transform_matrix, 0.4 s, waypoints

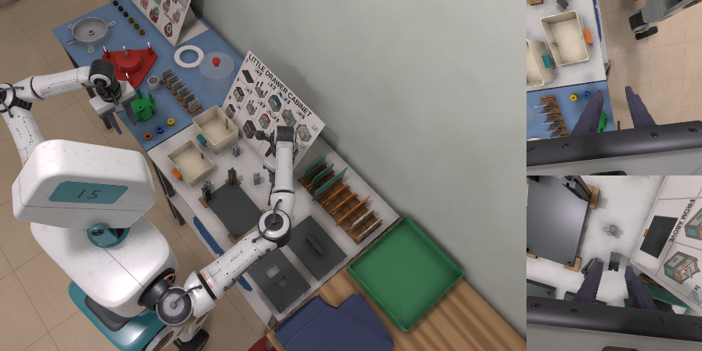R 603 -128 118, -1 0 -100, 100 1 -1, 44. L 349 340 247, 0 0 -100, -98 18 0, 44. Base. Camera 30 -464 1402, 37 26 -89, 65 -76 5
right matrix: -0.012 1.000 -0.005 0.603 1.000 0.012 -0.004 -0.128 -0.004 -0.005 -1.000 0.118; gripper: 0.044
left matrix: -0.184 -0.983 0.000 0.349 -0.983 0.184 -0.002 0.340 0.002 0.000 -1.000 0.247; gripper: 0.044
base: 0.000 0.000 0.000

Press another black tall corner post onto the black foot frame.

right matrix: -0.012 1.000 -0.004 0.603 1.000 0.012 -0.004 -0.129 -0.003 -0.004 -1.000 0.069
left matrix: -0.184 -0.983 0.001 0.349 -0.983 0.184 0.000 0.339 0.000 -0.001 -1.000 0.247
